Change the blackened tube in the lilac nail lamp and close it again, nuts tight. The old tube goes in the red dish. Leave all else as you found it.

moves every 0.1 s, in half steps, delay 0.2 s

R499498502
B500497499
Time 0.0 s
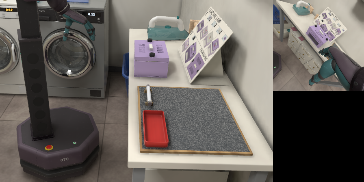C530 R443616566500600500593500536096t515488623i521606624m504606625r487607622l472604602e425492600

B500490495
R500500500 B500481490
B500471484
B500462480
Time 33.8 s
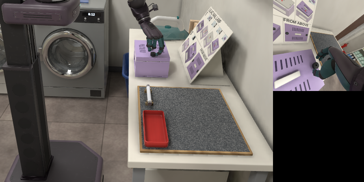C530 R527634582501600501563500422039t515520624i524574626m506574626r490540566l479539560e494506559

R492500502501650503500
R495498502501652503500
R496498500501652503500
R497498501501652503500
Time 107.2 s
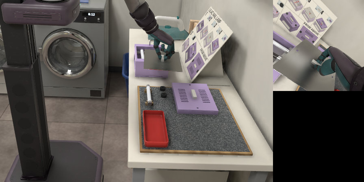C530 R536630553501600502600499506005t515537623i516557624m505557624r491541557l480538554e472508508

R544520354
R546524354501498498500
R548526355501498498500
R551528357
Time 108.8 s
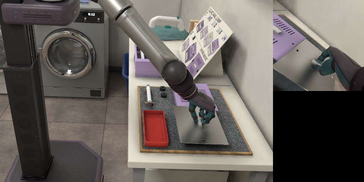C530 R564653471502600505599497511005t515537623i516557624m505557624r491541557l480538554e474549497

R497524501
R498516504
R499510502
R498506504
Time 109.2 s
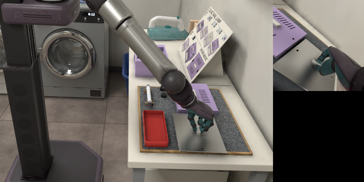C530 R564660470502600504599497511005t515537623i516557624m505557624r491541557l480538554e475556498

hold
hold
Rt502526489i502485494m500490495l499500500
Rt500509497i501495498m500496498l499500500
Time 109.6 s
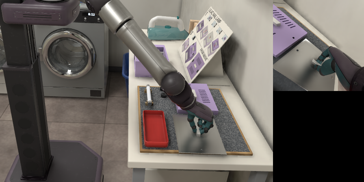C530 R564661470503600504599497511006t515536624i516557624m504557624r491541557l479538554e475558498

R497504501t500499500i500501500m500501500l501500500
R497504501t500497500i500503500m500503500l501500500
Rt500495500i499505500m500505500
Rt500491500i501509500m501506500r500499504l500500502
Rt499490501i505505501m501505501l500501504
Rt499490501i505503501m501503501r499501505
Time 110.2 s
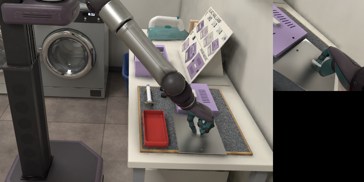C530 R564662470503600504599497511012t516534623i516561624m504561624r491541557l479538554e475558498

R496500503t499491502i505501501r499501504l500501503
R496492503t499492502m501501500r500500504
R496476503t499493502m501501500r500499503
R495450502r500500502l500500501
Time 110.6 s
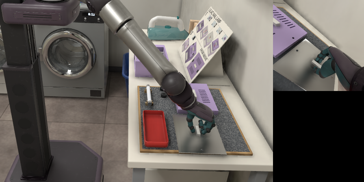C530 R564661470503600504599497511023t515527624i522566625m505565625r490541563l479539558e475558498

R494422506t500502500r500500501
R488404527t500505500i501500500
R481402558t501505499
R470418599
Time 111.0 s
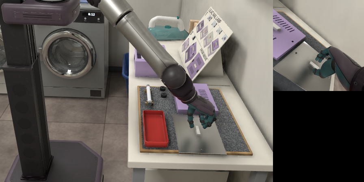C530 R564653470503600504599497511028t515523625i523566626m506566625r490540566l478539560e474551497

R461438633499502502500
R454456654
R449464663499502502500
R448466665499502502500
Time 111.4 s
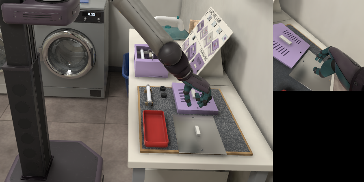C530 R560641486503600504599497510024t515527624i524566626m506566625r490540566l478539560e470531496

R447466667499502502500
R449464668499502502500
R448466670499502502500
R449466668499502502500e518450548
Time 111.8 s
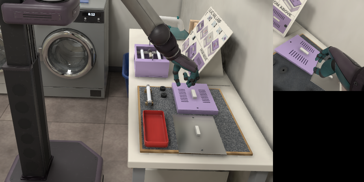C530 R552635513502600503600497509024t515527624i524566626m506566625r490540566l478539560e468517500

R450468666499502502500e524456553
R451470664e532462560
R451472664499502502500e539466568
R451476664499502502500e545474574
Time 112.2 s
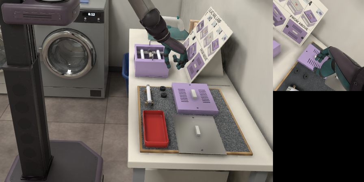C530 R545630540502600502600498507024t515527624i524566626m506566625r490540566l478539560e470509507

R447484662499502502500e549484578
R447488662499502502500e555496584
R449494663499502502500e560504591
R451498664497502501500e564512597
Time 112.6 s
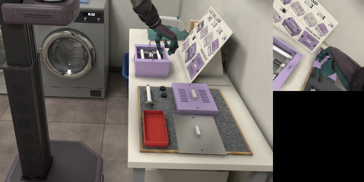C530 R537627567501600502600499506024t515527624i524566626m506566625r490540566l478539560e477504518

R451502660497502501500e563520604
R456508642e557528598
R462514618499502502500e550534585
R473524576
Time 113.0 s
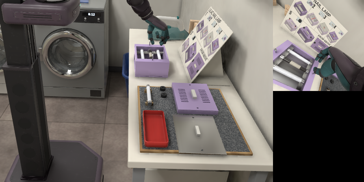C530 R530626593501600500600499505024t515527624i524566626m506566625r490540566l478539560e487506533

R484528539
R492522511
hold
hold
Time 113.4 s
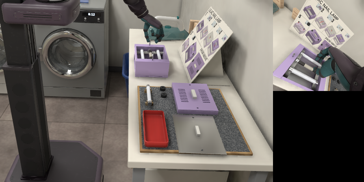C530 R526630606500600500600500504024t515527624i524566626m506566625r490540566l478539560e494511544

hold
hold
R496510498500500496500
R493524496501500489500
R488546496500500482500
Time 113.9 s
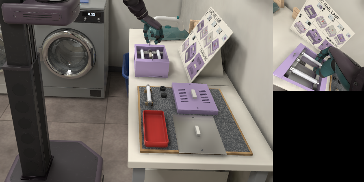C530 R526631606500600500600500504024t515527624i524566626m506566625r490540566l478539560e495512544

R488562498501500478500
R490568502500500482500
R497568501501500489500e526580507
R500554500
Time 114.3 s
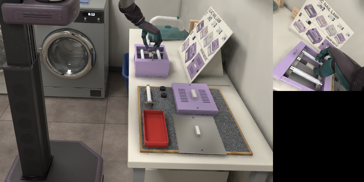C530 R525639605509600500600491504024t515527624i524566626m506566625r490540566l478539560e498520545

R501542498
R501530498
R502524496
R499516497
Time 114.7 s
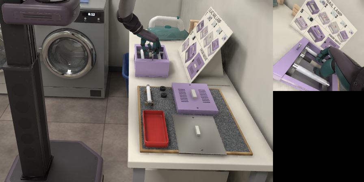C530 R525648606512599500599488504024t515527624i524566626m506566625r490540566l478539560e502531546

hold
Rm500501501
hold
Rm500502501
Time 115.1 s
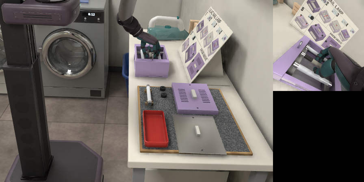C530 R525650605512599500599488504023t515527624i524566626m506565625r490540566l478539560e503534547

hold
Rt500504501i500494500m500496501
hold
Rt500505500i500494500m500495500
Rt500506500i500494500m500494500
Rt500506500i500496500m500494500
Rt500501499i499498499m500498499
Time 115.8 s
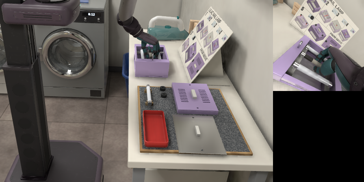C530 R526651605512599500599488504015t515531625i524560626m506561626r490540566l478539560e503534547

Rt501511496i498493497m500494496r500500499l501500499
Rt502522491i497488495m499489494r500500497l501500497
Rt503529487i497484493m499485492
Rr500500497l501500497
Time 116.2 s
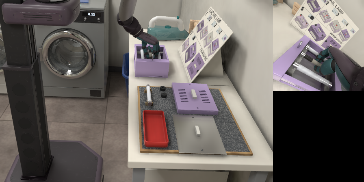C530 R526651605512599500599488504010t516534624i524559626m507559626r490540566l479539559e503534547

R498494499t503527488r500500497l501500497
R498490499i497485494
R498486499r500500497l500500498
R498480499r500500497l500500498
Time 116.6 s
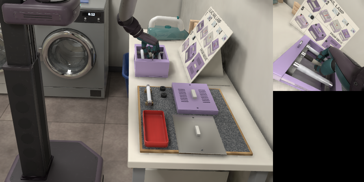C530 R526651605512599500599488504007t516536624i524558625m507558625r490540562l479539556e503534547

R499482497
R499482497
R496476498r499501499l500501499
R496462498
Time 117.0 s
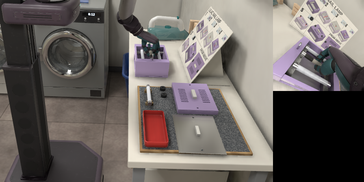C530 R526648606512599500599488504006t516536624i523557625m507558625r491540558l479539553e502532547

R498442499e485452490
R498422499r500501499l500501499
R497418501
R498428499
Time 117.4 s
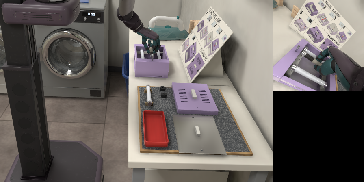C530 R525643605512599500599488504006t516536623i523557625m507558625r490541557l479540552e501527546

R497450501r500501499l500501499
hold
hold
hold
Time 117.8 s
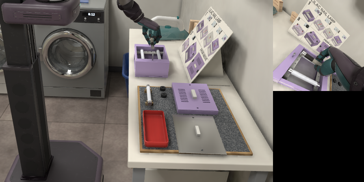C530 R525631606512599500599488504006t516536623i523557625m507558625r490541557l478541551e497516545

hold
R499498486
R499500468
R500498436e480490448
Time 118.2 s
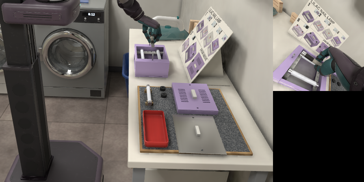C530 R525630606512599500599488504006t516536623i523557625m507558625r490542556l478542551e496515545

R500498407501500503500e466482423
R498496372e448472402
R498496347500500504500e431466386
R497494331500500504500e417464383
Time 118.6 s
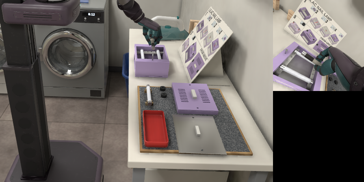C530 R526630595512599501599488504006t516536623i523557625m507558625r490542556l478542551e494513538

R497496324500500504500e405466384
R497500322500500504500e401472393
R497506322500500504500e399484401
R499512323500500504500e400496406
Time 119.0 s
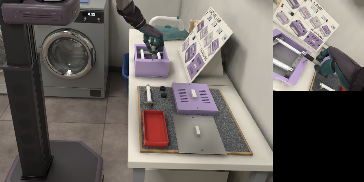C530 R526630568509600501599491504006t516536623i523557625m507558625r490542556l478542551e481508520

R497518322500500504500e403510410
R497520324500502504500t502525489i498487495m498486493r500501500e406520416
R496524325500502504500e410528423
R495526327500500504500e413536429
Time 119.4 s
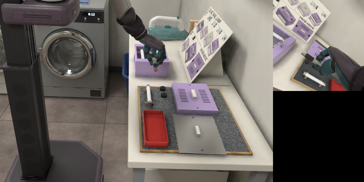C530 R526632540507600501600493504006t516537623i523557625m507558625r490542556l478542551e465506504

R496526325500500504500e417544435
R496528325500500504500e423554441
R497530326498500504500
R499530327497500505500
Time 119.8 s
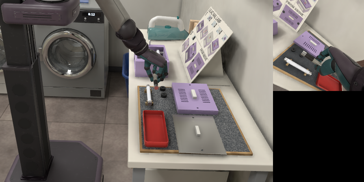C530 R525636511504600501600496504006t516537623i523557625m507557625r490543556l478542551e451512492

R499530332e454570459
R499532350500502504500e466574466
R496536376e476570473
R496538418t503519491i498489496m499491496e487560482
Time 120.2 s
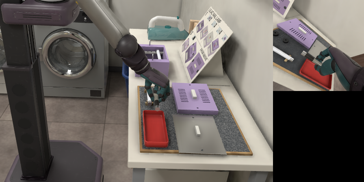C530 R525642483501600500600499504005t515537623i523557625m507557625r490543556l478542551e440522484

R495536459i498489496e495546488
R496524486e497528494
Rt503518492i499488495m499493497
Rt502511496i499491497m500496499
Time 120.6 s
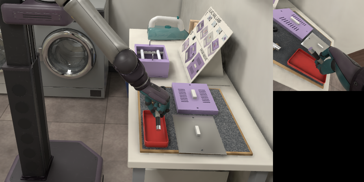C530 R525648470500600501600500503000t516546620i522553624m506550622r490543556l478542551e437532480

R499500502t501503499i500495498m500499500r499501499
Rt501504499
Ri499494498m500498499
hold
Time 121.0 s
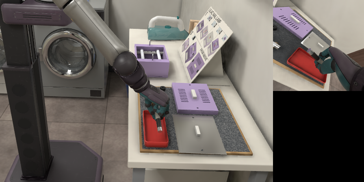C530 R525649469500600501600500503000t516545621i523552625m506551623r490543556l478542551e437534480

hold
R498498504t499498502i500498500m501500502r501497511l501497509
R497498505
Rt499499502
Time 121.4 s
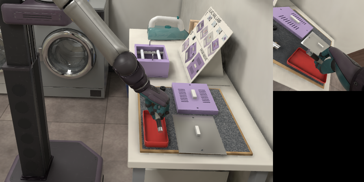C530 R525649470500600500600500503000t516544622i524552625m506551623r490543556l478541551e437534480

Rt500502499m500499499r500500502
Rt501513494i498493497m499494496r500500498l500501498
Rt502519491i497490496m499492495r500500497l501500497
Rl501501497
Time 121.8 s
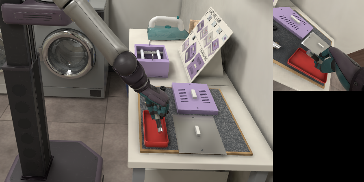C530 R525649470500600501600500503000t516542624i524552625m507551625r490540566l479539559e437534480

R497504505i497489496m499492496r500500497l501501497
R498514512t502517492i497489495
R495526518500502500500t502518492m499492496r499500497l500500498
R497538519i497489495r499500497l500500498
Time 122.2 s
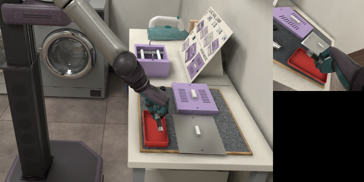C530 R524649470500600500600500503000t516545623i524551625m506549624r491540562l479540555e437534480

R497542514t502519491m499492495l500500498
R498540508i497488495m499491495r500501497l500501498
R500534504t502520491l500501498
R499526502t502520490r500501498
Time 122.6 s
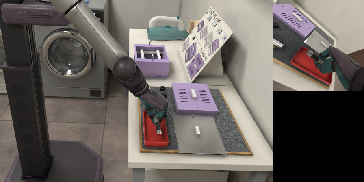C530 R524655473500600501600500502000t516545623i524551625m506549623r490540559l479540553e438538480

R499520502t502521490i495488494m498491495r500501499l500501499
R500516500i495487494m498490494r500501499
R499512502t502522489r500501499
Ri497485493r500501499
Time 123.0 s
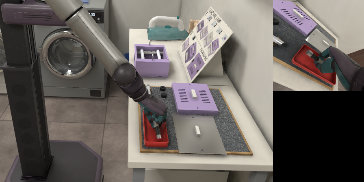C530 R524660473500600501600500502000t516545622i523551625m506548623r490542557l478541551e438543479

Rt504522489m502493496
Ri496485493
hold
hold
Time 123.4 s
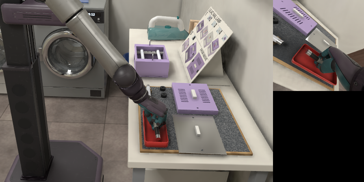C530 R524661473500600501600500502000t515547622i523551625m503546622r490543556l478542551e439544479

Rt502516493i496489496m501494497
Rt501506498i498497499m501498499
Rt500499500i500501500m500501500
Rt500498500i500503500m499503500
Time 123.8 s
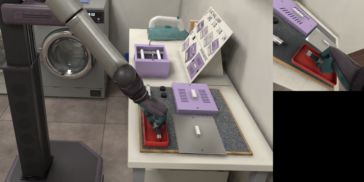C530 R524661472500600501600500502000t515546622i524550625m504546623r490543556l478542551e439544479

Ri500503500
hold
Rt500499500
Ri501503500m500501500
